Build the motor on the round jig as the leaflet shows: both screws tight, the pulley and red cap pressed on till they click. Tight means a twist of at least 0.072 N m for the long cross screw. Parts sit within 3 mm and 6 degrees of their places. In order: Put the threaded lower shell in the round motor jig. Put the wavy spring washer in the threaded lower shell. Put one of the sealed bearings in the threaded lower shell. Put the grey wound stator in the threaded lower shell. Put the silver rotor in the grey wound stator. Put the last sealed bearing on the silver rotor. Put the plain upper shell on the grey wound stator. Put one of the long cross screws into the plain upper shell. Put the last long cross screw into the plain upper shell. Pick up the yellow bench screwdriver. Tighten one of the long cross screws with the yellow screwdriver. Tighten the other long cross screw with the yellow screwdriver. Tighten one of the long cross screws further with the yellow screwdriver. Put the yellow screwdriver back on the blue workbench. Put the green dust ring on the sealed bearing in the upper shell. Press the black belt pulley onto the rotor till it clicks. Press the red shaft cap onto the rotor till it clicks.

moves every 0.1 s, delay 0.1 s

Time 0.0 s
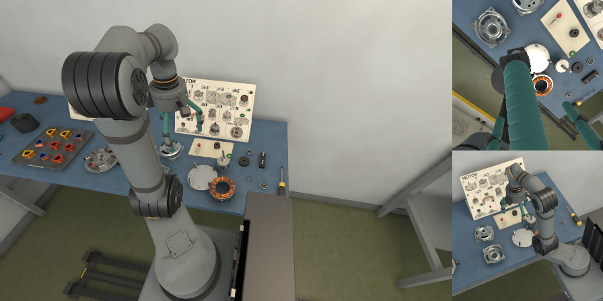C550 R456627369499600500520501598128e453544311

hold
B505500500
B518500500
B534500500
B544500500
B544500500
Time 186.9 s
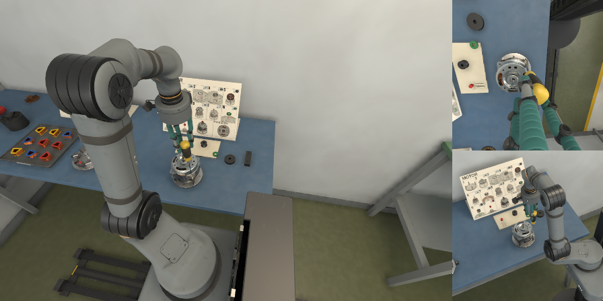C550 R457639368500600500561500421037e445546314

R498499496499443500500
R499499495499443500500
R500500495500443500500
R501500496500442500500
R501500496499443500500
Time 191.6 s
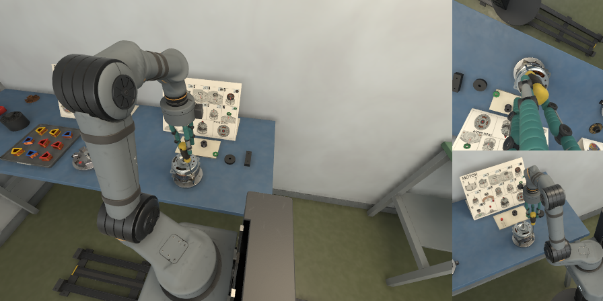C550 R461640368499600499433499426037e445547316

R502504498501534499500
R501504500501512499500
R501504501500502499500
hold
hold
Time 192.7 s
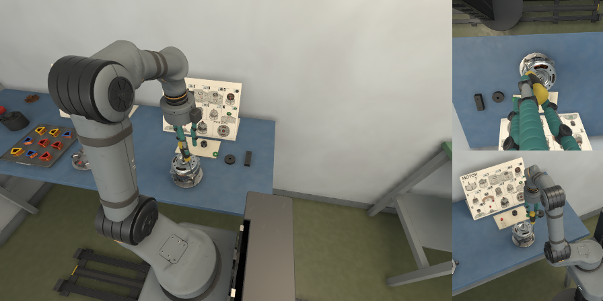C550 R461638368500600500417500444037e445547314

R495500503500443500500
R495499502500443500500
R495500500499442500500
R496500499499443500500
R496500498499443500500
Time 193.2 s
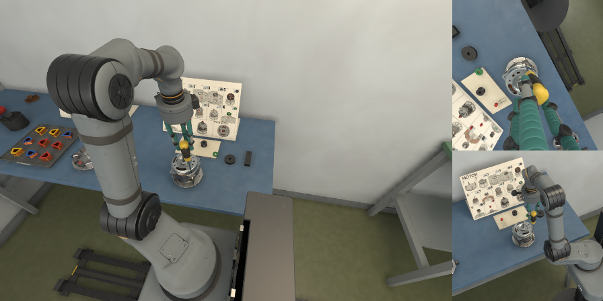C550 R459638369501600500511500401037e445547315

R496500497499443500500
R497500496499442500500
R498500496499442500500
R499500496499443500500
R500499496499443500500
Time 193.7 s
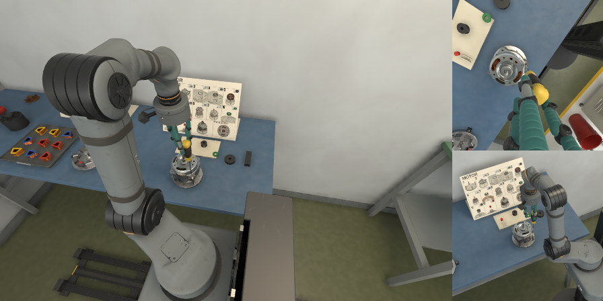C550 R457639367501600500594500465037e445545313

R501500496499442500500
R502500496499443500500
R502500496499443500500
R503500497499442500500e501500499
R504500498499442499500
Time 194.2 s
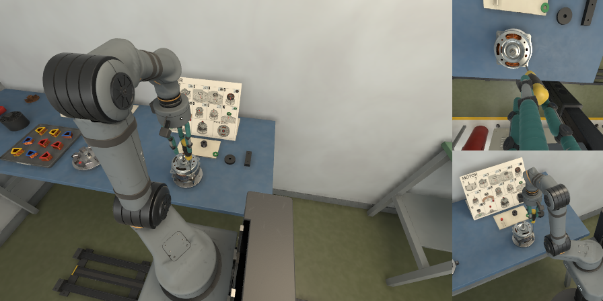C550 R457638365500600500574500567037e447544310

R503499499499443499500
R504499500500442499500
R504500501500442500500
R503500501499446500500
R502500501499467500500
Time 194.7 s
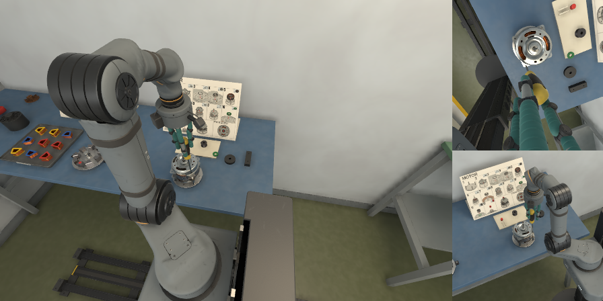C550 R459638365500600501472500596037e449544310

R501500500500489500500
hold
hold
hold
hold
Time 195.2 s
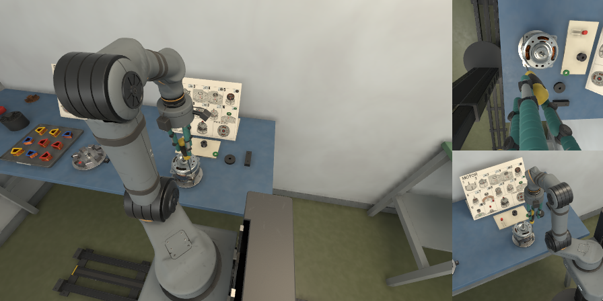C550 R460638365500600500446500584037e451544311

R500505500
R500510498500504500500
R498507498500524500500
R497503498500546500500
R496503499500556500500
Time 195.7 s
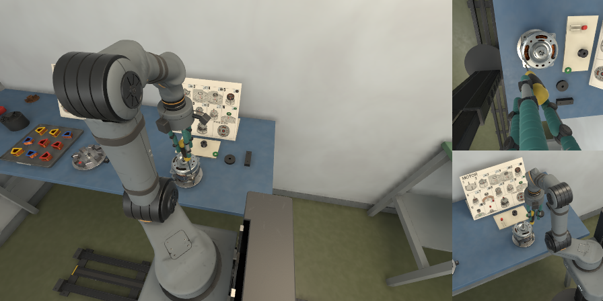C550 R459640365500600501460499591037e450544311

R495503500499557501500
R496503501499558501500
R495503501500559501500
R495503502500559501500
R496503503500558501500
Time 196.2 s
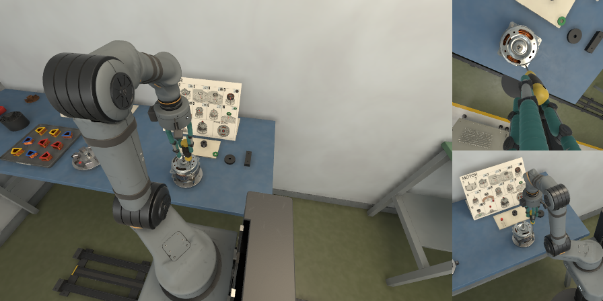C550 R457640365501600501562499579037e446545311

R497503504500557502500
R498503504500558502500
R499503504501558502500
R499504504501558502500
R500504505501558502500
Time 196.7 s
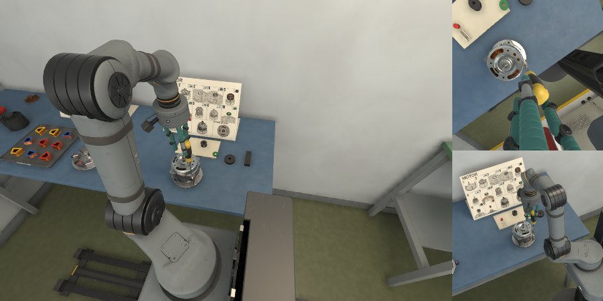C550 R456640367501600500598499481037e445546314

R501504505501558502500
R503504504501557502500
R503504503502558501500
R504504502502558501500
R504504501502554500500
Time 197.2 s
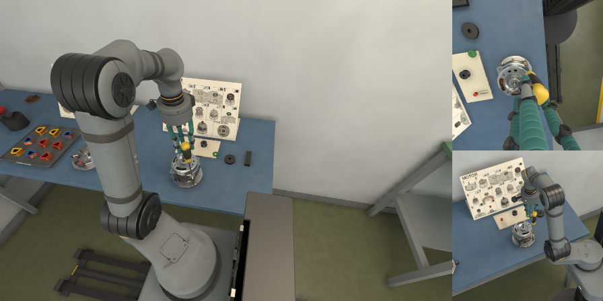C550 R458640369501600499528499404037e445547316

R502504501501534500500
R501504501501513500500
R500504501
hold
hold
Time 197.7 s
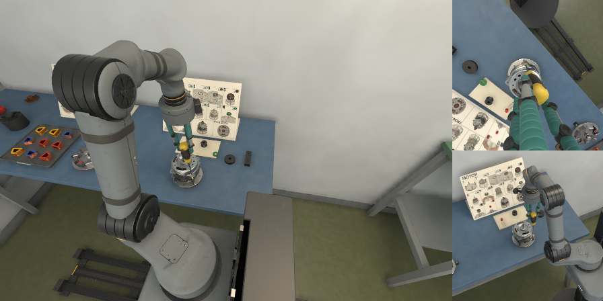C550 R459640369500600499477499403037e445547316

hold
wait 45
R501504501501517500500
R502504500501531500500
R502504500501523500500
hold
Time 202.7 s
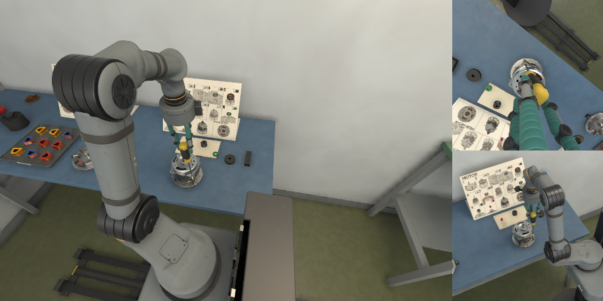C550 R460640369500600499455499411037e445547316

hold
R500503501
R500498501
R500491501501498500500
R499481502501479500500
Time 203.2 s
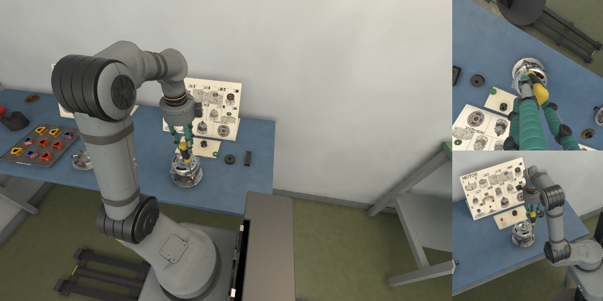C550 R460640368500600499449499414037e445547316

R496474501500459500500
R491479501499451500500
R486486504499449500500
R482492504499449500500
R480495504500449500500
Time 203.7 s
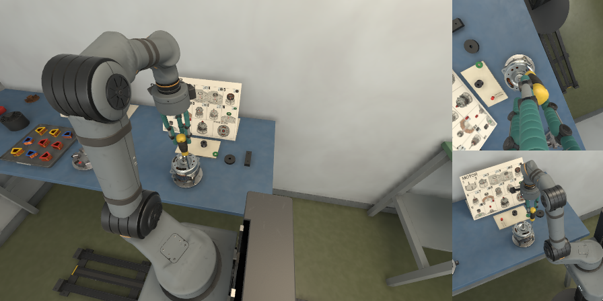C550 R456630370500600500518500402037e444546313

R478497503500449500500
R478497504499449500500
R479497506499449501500
R481498508499450501500
R484499510500449500500
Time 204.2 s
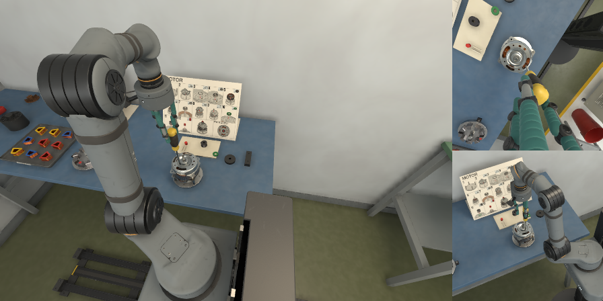C550 R445628372501600500592499460037e442546314

R487500511500449500500
R491501513499450501500
R495502516499449500500
R500503518500449500500
R502503518500449500500
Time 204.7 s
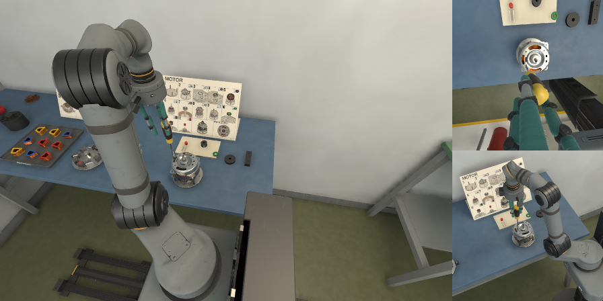C550 R439628379501600500584500554037e443547321

R504503517500448501500
R506503516500449500500
R506502515500449500500
R506503512500448500500
R505510507500449500500
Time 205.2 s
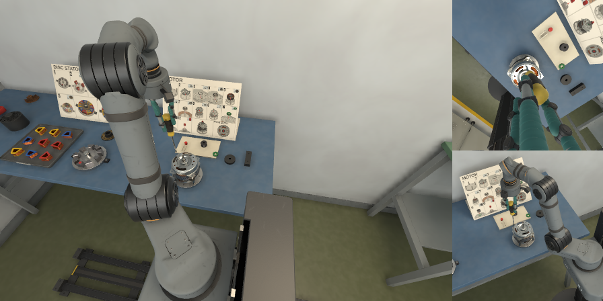C550 R441630388500600500502500600037e447548331

R504515503500453500500
R502511501500471500500
hold
hold
hold
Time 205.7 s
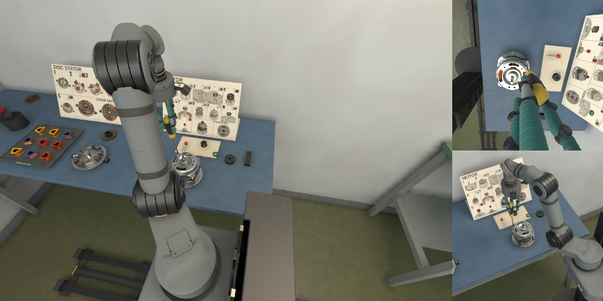C550 R443635390500600500440500580037e450549334

hold
hold
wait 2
R500505501
R501511502
R500511502
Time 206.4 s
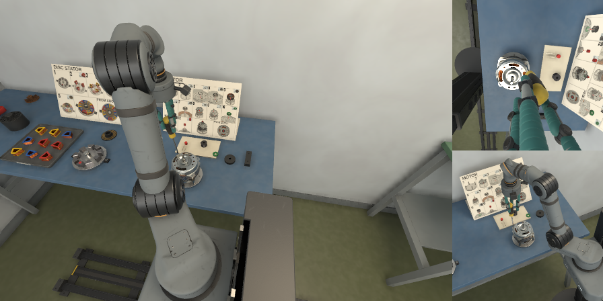C550 R443635391500600500441500581037e450549334

R500508500
R500507499
R500508500501503500500
R499505499500524500500
R498504498500546500500
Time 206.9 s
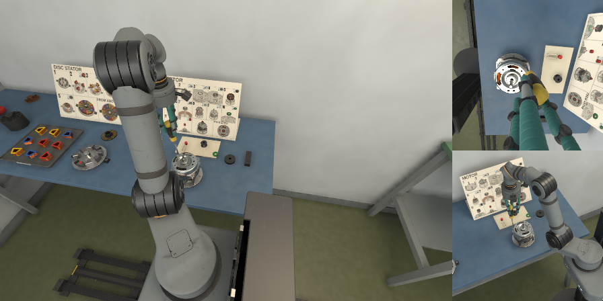C550 R443640391500600500442500582037e449550335

R496504499500556500500
R495504499499557500500
R495504500499557501500
R496504501499558501500
R496504502500559501500
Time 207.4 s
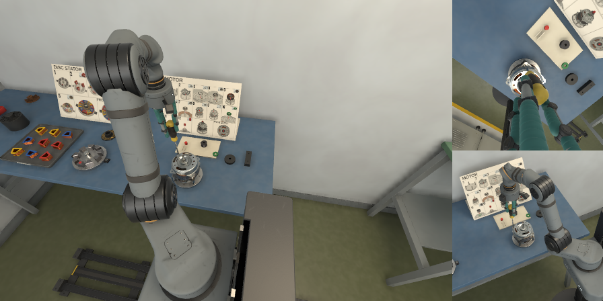C550 R441640391501600501536499593037e445550334

R496504503500558501500
R496504504500558501500
R497504504500558502500
R499504505500558502500
R499504505501558502500
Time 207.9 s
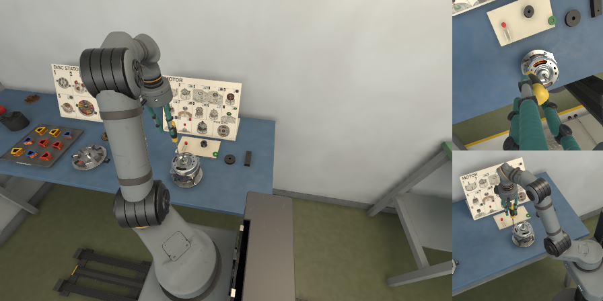C550 R439640393501600500600499509037e442553336

R500504505501558501500
R501504505501558501500
R503504505501558502500
R504504504502558502500
R504504503502558501500
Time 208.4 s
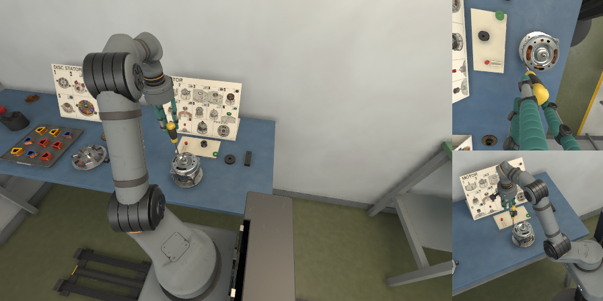C550 R441640395501600499554499416037e441556338

R504505502502554500500
R502505502501535500500
R501505502501513500500
hold
hold
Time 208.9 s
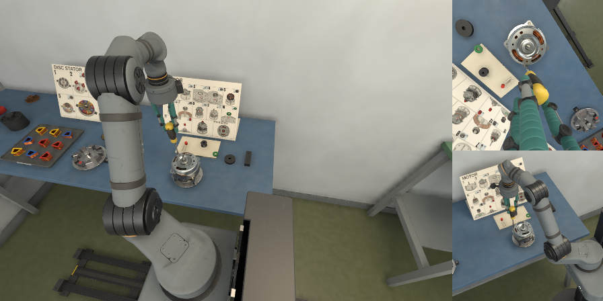C550 R442640396500600499484499401037e441557339

hold
R500498502
R500490502
R500480501
R502473499501499500500
R515478499500492500500
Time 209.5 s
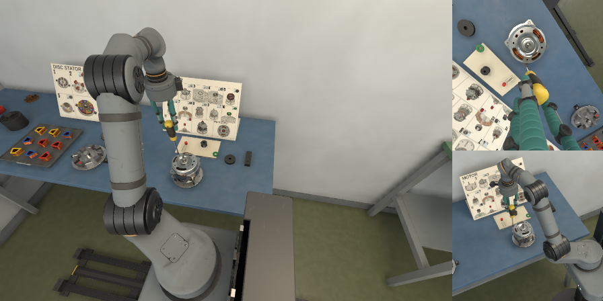C551 R442636395500600500483500401037e441556336

R531484500499482500500
R548491500499471500500
R559497499499461500500
R563502498499454500500
R561506498499450500500
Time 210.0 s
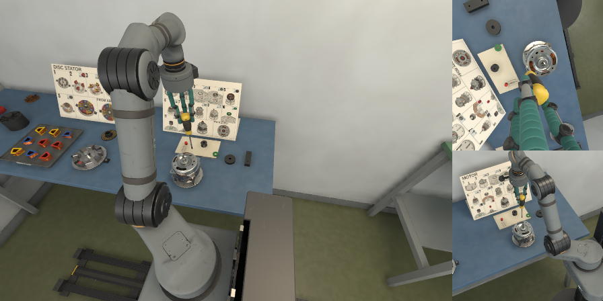C550 R462628395500600501526500403037e452553336

R559508499499447499500
R557509499499446499500
R555510498499446499500
R554511498500447500500
R554513499500447500500
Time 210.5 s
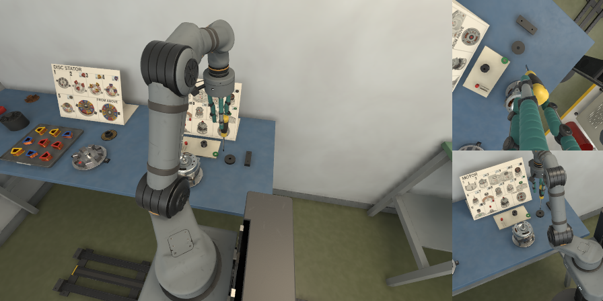C550 R494633393500600500595500470037e470552340

R555515499500446500500
R556517499500446499500
R557519499500447499500e537512511
R557523498500449499500
R555527499500453499500
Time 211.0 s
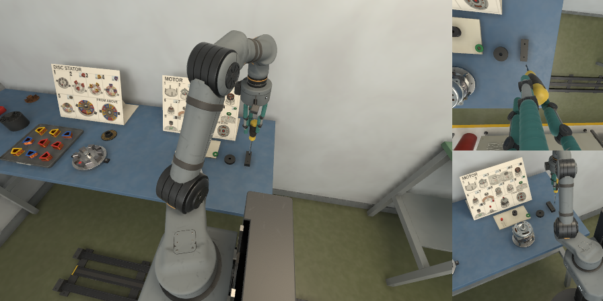C550 R524642392499600500576500565037e491556345

R546533500500462499500
R535536499500470499500
R518530500501483499500
R504521500501494499500
R498512496
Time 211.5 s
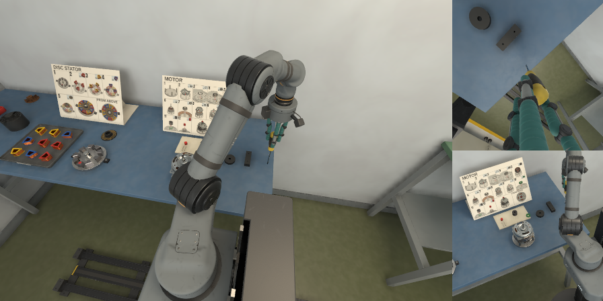C550 R546659391499600500522501598037e509565351

R496506490
R496504483
R496505477498500501500
R495507474
R494509473
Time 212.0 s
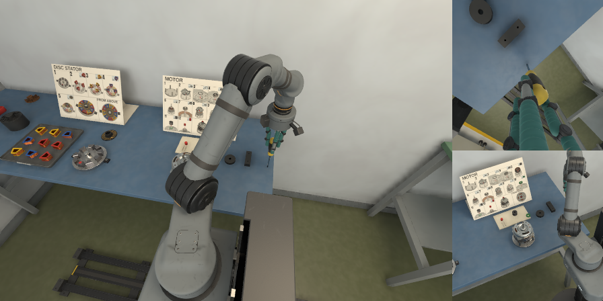C550 R545662385501600503520497598038e507562347

R492513468
R492518463
R491525461
R491531463
R492536467
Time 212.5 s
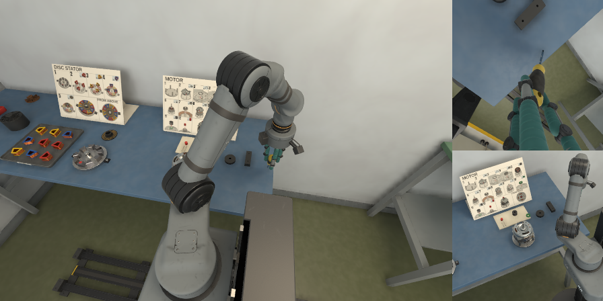C550 R542668368502600503521496598038e505557339

R493538469
R493540473
R494541477
R495538483
R496535489
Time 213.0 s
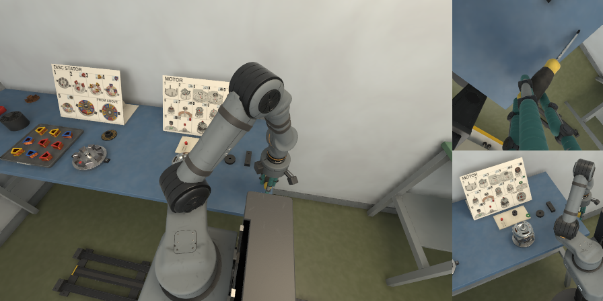C550 R538688352501600503521497598038e512563337

R497529493498499501500
R499522496
R500512498
R499504499
hold
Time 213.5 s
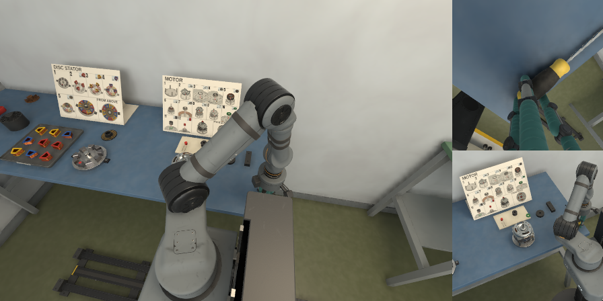C550 R537702348501600502520498598037e519573339

hold
R499501499498500501519
hold
hold
hold
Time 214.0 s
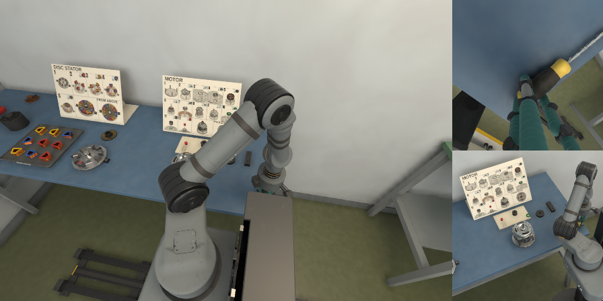C550 R537702348500600500520500598042e519573339

R501500500500500500500
hold
hold
hold
R500491500
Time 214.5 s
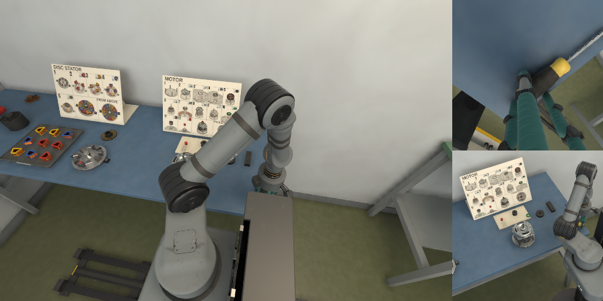C550 R537702348500600500520500598056e519573339

R500482500
R500476500
R498474502
R488481513500504500500
R476491526500508500485
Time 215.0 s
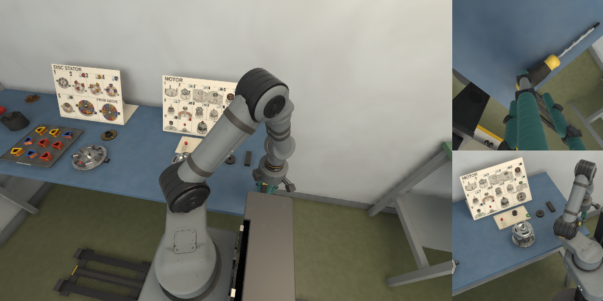C550 R537691349501600501521499598056e514566337

R466497539500512500500
R460499545500516501500
R459500545500519501500
R459501546500521500500
R458502546501522500500
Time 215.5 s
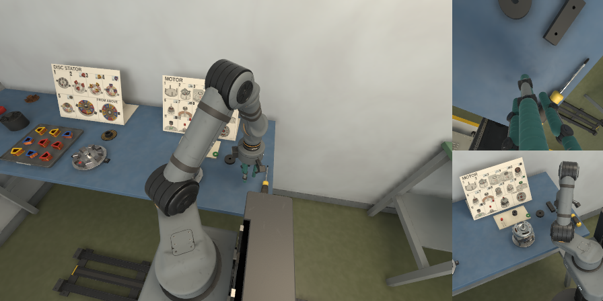C550 R517690371500600499548500587041e497566348

R458502546501523500500
R459503546501523500500
R459503546501521501500
R460503545502518501500
R462503542502516500500
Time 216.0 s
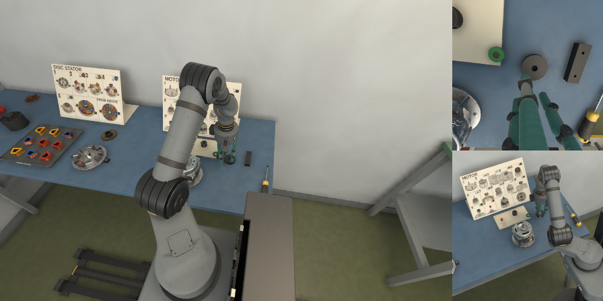C550 R495691397500600499580501560041e480573361

R469503534501512500500
R479503525501507501500
R491502513
hold
R500500500501500500500
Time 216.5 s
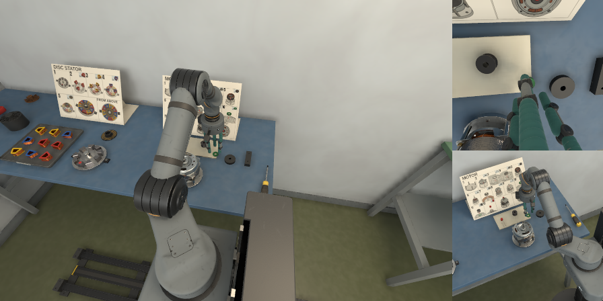C550 R483692411500600499588500547041e470580369

hold
R500500500
hold
hold
hold
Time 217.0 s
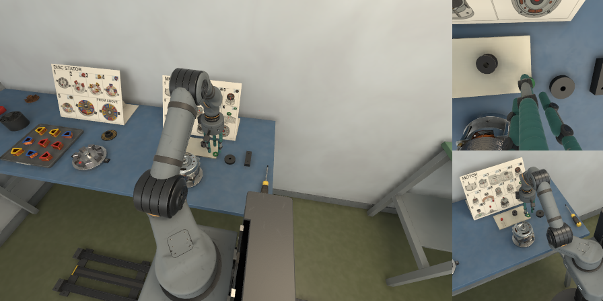C550 R483692411500600500588500547041e470580368

R501500500
hold
hold
hold
R501511500
R501522500
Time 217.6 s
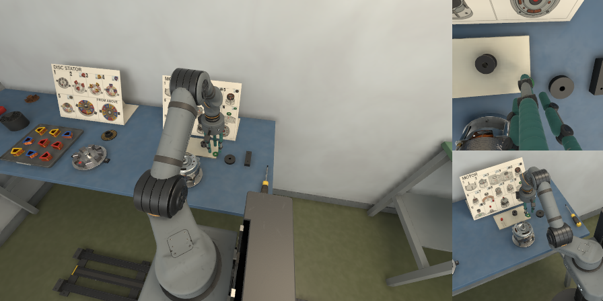C550 R483692411500600500588500547041e470580368

R501523500
R501516500
R500508500
hold
R500502500500500500471
